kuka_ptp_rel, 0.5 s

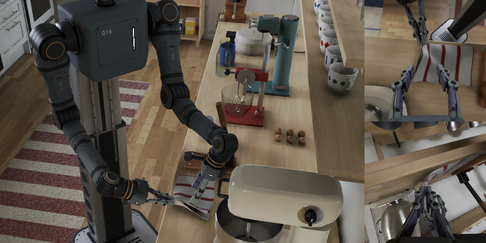R joints -9 -4 86 61 -61 -65, 449 -10 950, 38 80 -46, -73 57 38, 3. L joints 27 -11 68 10 -107 58, 500 67 994, -24 -30 -93, -78 63 0, 56. Torso joints 934. Camera 1395 -634 2078, -67 48 -57, 57 82 1

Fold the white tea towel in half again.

R: PTP_REL {A1 -1.99, A2 -1.50, A3 2.72, A4 -2.62, A5 1.26, A6 -8.53}
R: GRIP(4.3)
L: PTP_REL {A1 1.28, A2 -0.23, A3 -2.00, A4 -0.18, A5 0.65, A6 -2.36}
